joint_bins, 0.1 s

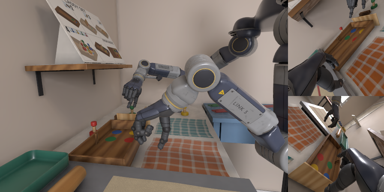R joints 30 61 -60 64 93 -72 -77, 591 -76 935, 23 22 -95, -5 98 21, 71, tips 15 -12 123, 15 104 124, 6 44 74, -10 40 66, -21 39 59. L joints 11 9 8 119 23 -91 -29, 442 233 905, 10 -4 -99, -95 30 -10, 41, tips 15 -19 124, 23 -75 125, 6 -75 125, -10 -40 66, -22 -39 60. Torso joints 579. Base. Camera 359 670 1114, 22 -96 -17, -98 -22 -3

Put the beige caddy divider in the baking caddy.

129 128 126 131 124 129 130 153 128 138 129 127 122 129 128 128 128 128 128 128 128 128 128 128 128 128 128 128 128 128 110 128 128 128 128 128 128 128 128 128 128 128 128 128 128 128 128 128 128 128
